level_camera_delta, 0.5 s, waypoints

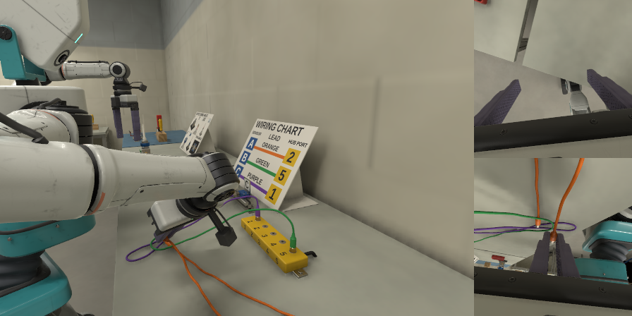R -170 292 521, -52 67 53, -72 0 -69, 12. L -451 146 1056, 0 100 0, 77 0 -63, 128. Base. Camera 363, -1 23 97, 100 2 0

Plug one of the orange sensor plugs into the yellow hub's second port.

R526436544483445472488 L500500500 B500500500
